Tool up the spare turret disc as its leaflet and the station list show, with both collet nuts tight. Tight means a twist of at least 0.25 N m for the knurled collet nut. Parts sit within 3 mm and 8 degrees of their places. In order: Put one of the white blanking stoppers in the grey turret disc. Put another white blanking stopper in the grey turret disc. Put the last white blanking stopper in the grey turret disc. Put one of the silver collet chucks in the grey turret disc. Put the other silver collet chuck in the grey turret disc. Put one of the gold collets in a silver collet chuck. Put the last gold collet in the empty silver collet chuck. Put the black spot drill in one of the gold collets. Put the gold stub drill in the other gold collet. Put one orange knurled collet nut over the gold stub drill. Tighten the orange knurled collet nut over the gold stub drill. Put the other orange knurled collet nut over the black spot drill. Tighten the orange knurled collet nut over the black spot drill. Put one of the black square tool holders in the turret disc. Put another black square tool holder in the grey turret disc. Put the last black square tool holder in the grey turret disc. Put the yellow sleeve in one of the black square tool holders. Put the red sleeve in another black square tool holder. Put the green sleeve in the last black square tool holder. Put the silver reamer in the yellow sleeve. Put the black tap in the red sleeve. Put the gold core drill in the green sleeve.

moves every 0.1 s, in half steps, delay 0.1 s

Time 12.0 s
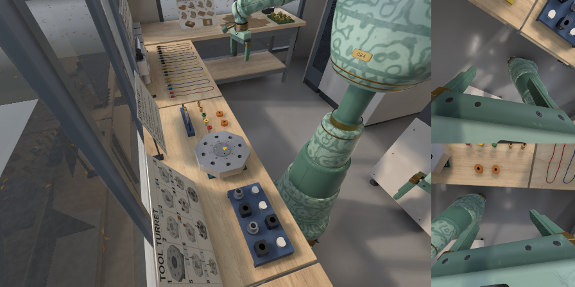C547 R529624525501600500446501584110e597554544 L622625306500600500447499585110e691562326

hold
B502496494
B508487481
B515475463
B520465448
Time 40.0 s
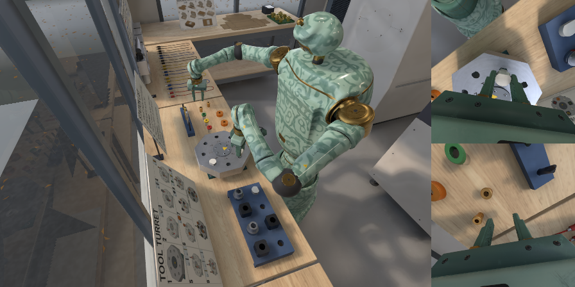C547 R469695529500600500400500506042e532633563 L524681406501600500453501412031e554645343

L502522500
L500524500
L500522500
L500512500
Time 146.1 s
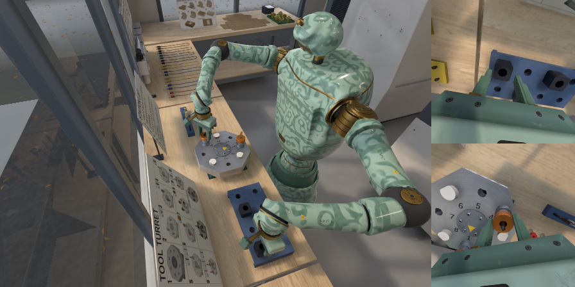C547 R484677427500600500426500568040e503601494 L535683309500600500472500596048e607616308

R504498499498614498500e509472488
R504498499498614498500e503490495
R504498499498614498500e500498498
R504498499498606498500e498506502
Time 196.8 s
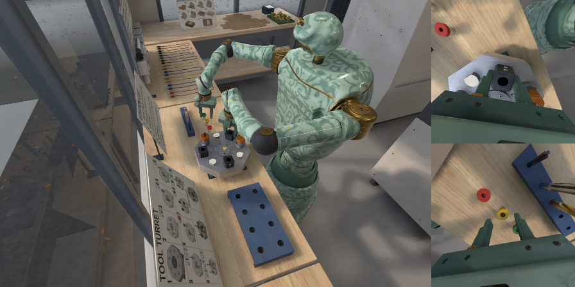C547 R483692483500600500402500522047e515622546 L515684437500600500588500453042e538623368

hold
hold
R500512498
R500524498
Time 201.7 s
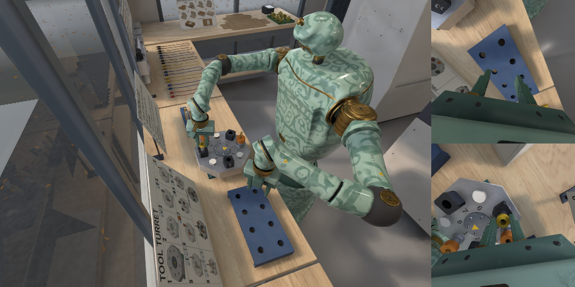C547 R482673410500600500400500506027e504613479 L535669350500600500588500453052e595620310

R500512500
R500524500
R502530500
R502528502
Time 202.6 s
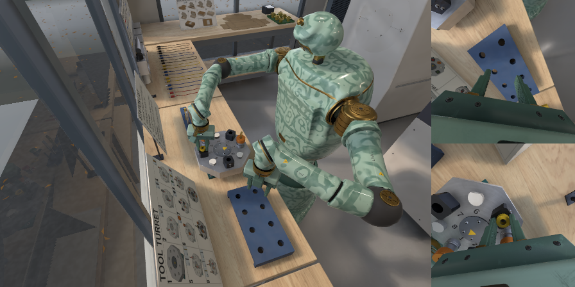C547 R482679410499600500400499506027e504617479 L535669350500600500588500453052e595620310

hold
R502502500
hold
R500498500
R502480502
R503458507
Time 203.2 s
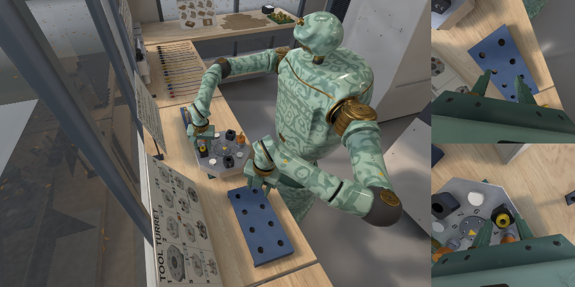C547 R482679410500600500400500506047e504617479 L535669350500600500588500453052e595620310

R505444532
R507444561
R507466586
R510492601
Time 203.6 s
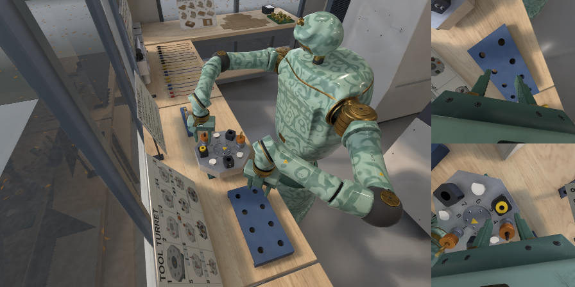C547 R483669417499600500400499506047e503610487 L535669350500600500588500453052e595620310

R511510607
R511520607
R511524607
R511528605
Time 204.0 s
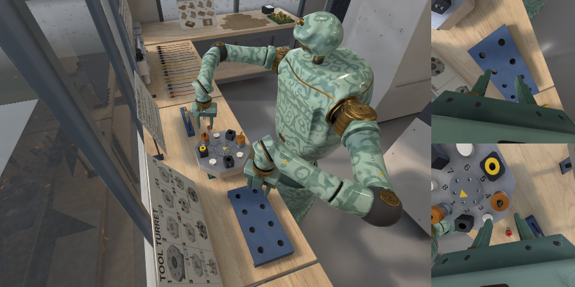C547 R485670438499600499400499506047e502610509 L535669350500600500588500453052e595620310

R510536601
R509546594
R509562580
R507572561
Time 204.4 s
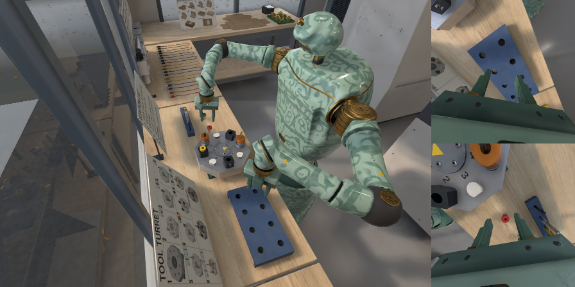C547 R487677459499600499400499506047e506615529 L535669350500600500588500453052e595620310

R504568536e512530527
R502554517
R501530504
hold
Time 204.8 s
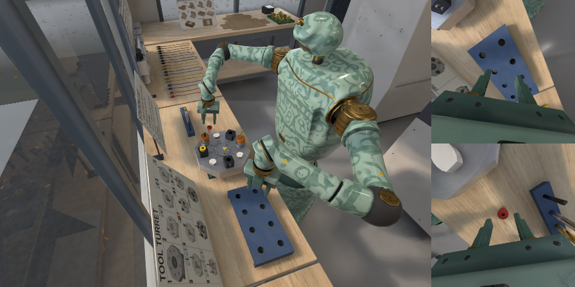C547 R487691468500600500400500506047e509622536 L535669351500600500588500453052e595620310

hold
hold
R500512498
R498526498
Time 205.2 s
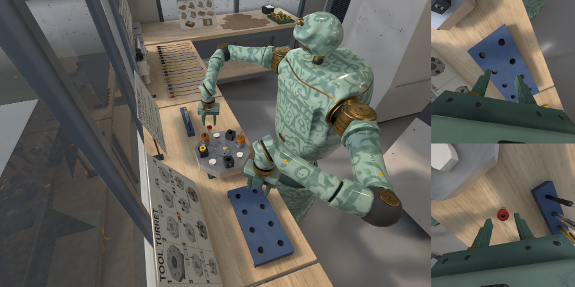C547 R487693468500600500400500506047e509622536 L535669350500600500588500453052e595620310

R500530500
R500526500
hold
R500504500
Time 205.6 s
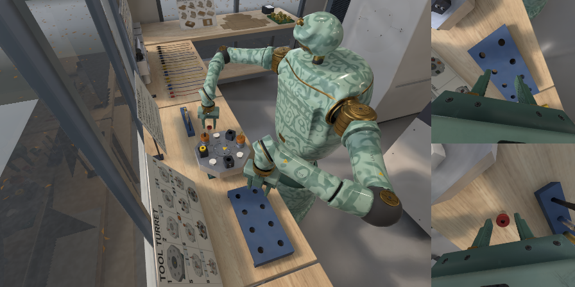C547 R487699468500600500400500506047e509626535 L535669351500600500588500453052e595620310

hold
hold
R502498500500500500460
R502498500500500500460
R502500500500500500463
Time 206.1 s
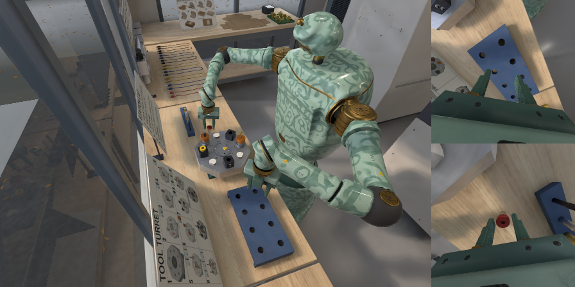C547 R487699468500600500400500506027e509626535 L535669350500600500588500453052e595620310

R500500500
R500486500
R502462498
R508434494
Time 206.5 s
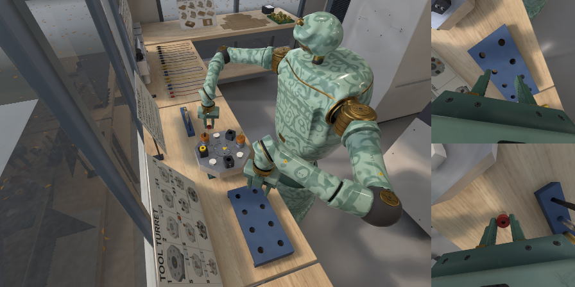C547 R487697468500600500400500506027e509625535 L535669350500600500588500453052e595620310

R518410484
R530404468
R546410451
R559428437
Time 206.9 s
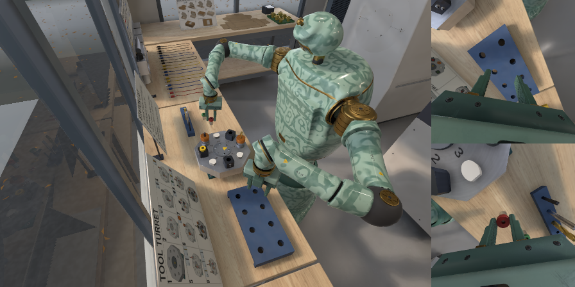C547 R492679463499600500400499506027e508616534 L535669351500600500588500453052e595620310

R570446428
R575462421
R576470419
R565484431
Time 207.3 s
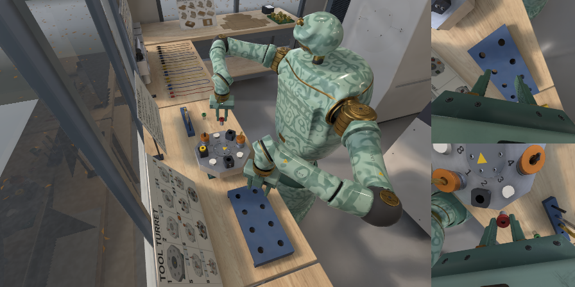C547 R506669447499600500400499506027e504606522 L535669350500600500588500453052e595620310

R548500449
R529508470498500498500
R513506489
hold
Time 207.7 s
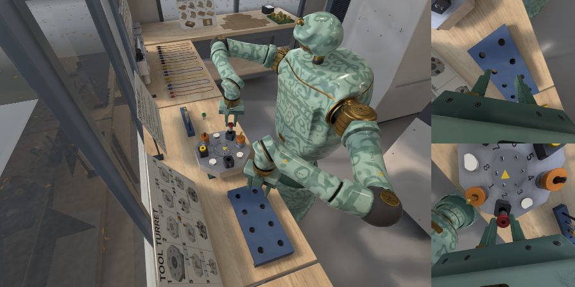C547 R515669438500600500400500506027e503603509 L535669350500600500588500453052e595620310

hold
hold
R500506498500500502500
R499514496
R501518496
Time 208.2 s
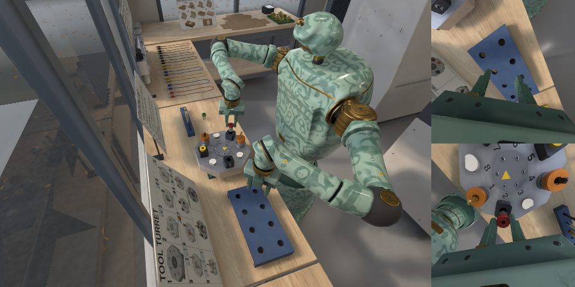C547 R515669438500600500400500506027e503604509 L535669350500600500588500453052e595620310

R500516498
R500510500
hold
hold
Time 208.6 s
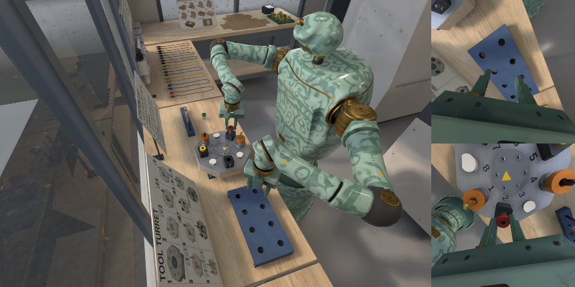C547 R515673437500600500400500506027e502606508 L535669350500600500588500453052e595620310

hold
R502510500
R502524500
R502530500
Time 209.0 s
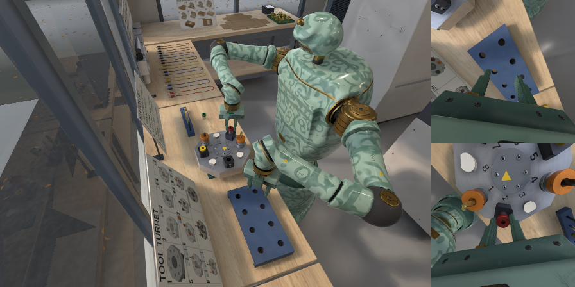C547 R515675437500600500400500506027e502607508 L535669350500600500588500453052e595620310

R502528502
R502516502
hold
hold
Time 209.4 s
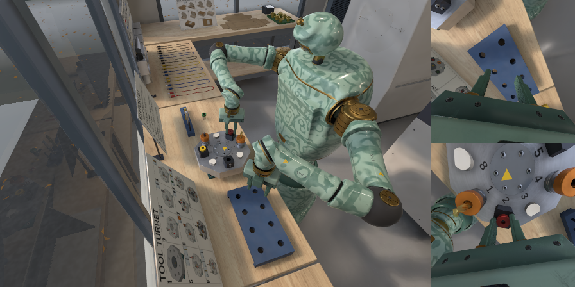C547 R515679437500600500400500506027e502610507 L535669350500600500588500453052e595620310

R502502500500500500520
hold
hold
hold
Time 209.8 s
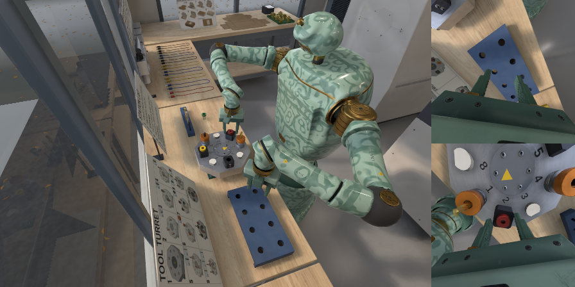C547 R515679437500600500400500506047e501610507 L535669350500600500588500453052e595620310

R500500500
R499480504
R495460511
R479460538
R460476567
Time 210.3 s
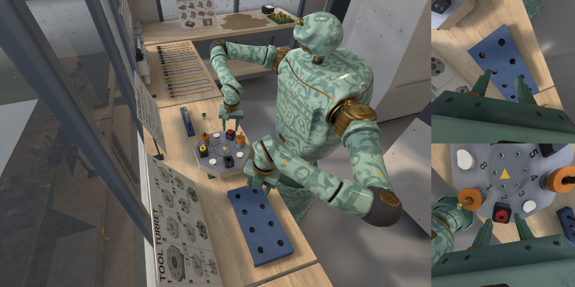C547 R514674439500600500400500506047e502608509 L535669350500600500588500453052e595620310

R448498585
R447518591
R447528591
R445530590
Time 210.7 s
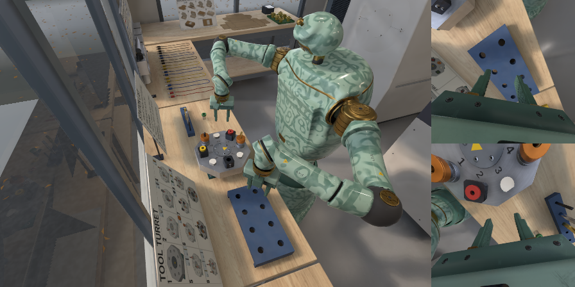C547 R503675457500600499400500506047e506609527 L535669351500600500588500453052e595620310

R445532590
R447532591
R447532591
R447532589
